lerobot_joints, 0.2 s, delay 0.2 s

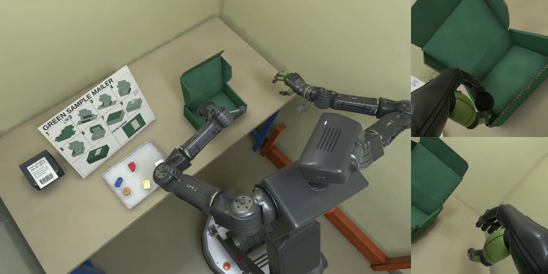R joints 35 84 -54 130 6 -33 77, 475 -287 188, 51 11 -85, 83 19 52, 45, tips 15 17 125, 21 77 125, 4 77 125, -13 77 121, -27 80 110. L joints 59 28 -68 110 31 -89 63, 496 54 124, 2 1 -100, -99 11 -1, 35, tips 15 -19 124, 24 -69 126, 6 -68 125, -10 -43 56, -22 -41 51. Torso joints 438. Base. Camera -31 475 1280, 35 -28 -89, -48 -87 8
{"right_j1.pos": 34.8, "right_j2.pos": 84.3, "right_j3.pos": -54.0, "right_j4.pos": 130.1, "right_j5.pos": 5.8, "right_j6.pos": -33.3, "right_j7.pos": 77.4, "right_grip.pos": 47, "right_thumb_x.pos": 15.1, "right_thumb_y.pos": 16.6, "right_thumb_z.pos": 124.6, "right_index_x.pos": 21.1, "right_index_y.pos": 76.6, "right_index_z.pos": 125.3, "right_middle_x.pos": 4.3, "right_middle_y.pos": 77.0, "right_middle_z.pos": 125.4, "right_ring_x.pos": -12.6, "right_ring_y.pos": 77.1, "right_ring_z.pos": 121.3, "right_little_x.pos": -26.9, "right_little_y.pos": 79.7, "right_little_z.pos": 109.7, "left_j1.pos": 59.1, "left_j2.pos": 27.6, "left_j3.pos": -68.1, "left_j4.pos": 109.9, "left_j5.pos": 31.0, "left_j6.pos": -88.6, "left_j7.pos": 63.5, "left_grip.pos": 36, "left_thumb_x.pos": 14.6, "left_thumb_y.pos": -18.8, "left_thumb_z.pos": 124.4, "left_index_x.pos": 23.6, "left_index_y.pos": -69.3, "left_index_z.pos": 125.7, "left_middle_x.pos": 6.1, "left_middle_y.pos": -68.2, "left_middle_z.pos": 125.3, "left_ring_x.pos": -10.1, "left_ring_y.pos": -43.2, "left_ring_z.pos": 55.9, "left_little_x.pos": -21.8, "left_little_y.pos": -41.5, "left_little_z.pos": 51.1, "t1.pos": 438.5, "forward.pos": 0.0, "left.pos": 0.0, "turn_left.pos": 0.0}

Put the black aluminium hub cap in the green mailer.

{"right_j1.pos": 34.9, "right_j2.pos": 84.3, "right_j3.pos": -54.0, "right_j4.pos": 130.2, "right_j5.pos": 5.9, "right_j6.pos": -33.4, "right_j7.pos": 77.3, "right_grip.pos": 48, "right_thumb_x.pos": 15.3, "right_thumb_y.pos": 16.6, "right_thumb_z.pos": 124.6, "right_index_x.pos": 21.1, "right_index_y.pos": 77.2, "right_index_z.pos": 125.1, "right_middle_x.pos": 3.9, "right_middle_y.pos": 76.4, "right_middle_z.pos": 125.5, "right_ring_x.pos": -12.7, "right_ring_y.pos": 77.0, "right_ring_z.pos": 121.3, "right_little_x.pos": -27.0, "right_little_y.pos": 79.7, "right_little_z.pos": 109.7, "left_j1.pos": 63.3, "left_j2.pos": 10.0, "left_j3.pos": -70.8, "left_j4.pos": 88.6, "left_j5.pos": 28.4, "left_j6.pos": -85.4, "left_j7.pos": 62.5, "left_grip.pos": 21, "left_thumb_x.pos": 16.5, "left_thumb_y.pos": -37.6, "left_thumb_z.pos": 120.3, "left_index_x.pos": 22.3, "left_index_y.pos": -59.2, "left_index_z.pos": 123.4, "left_middle_x.pos": 5.7, "left_middle_y.pos": -60.0, "left_middle_z.pos": 122.7, "left_ring_x.pos": -10.0, "left_ring_y.pos": -42.8, "left_ring_z.pos": 55.8, "left_little_x.pos": -21.4, "left_little_y.pos": -41.5, "left_little_z.pos": 51.1, "t1.pos": 438.3, "forward.pos": 0.0, "left.pos": 0.1, "turn_left.pos": 0.0}
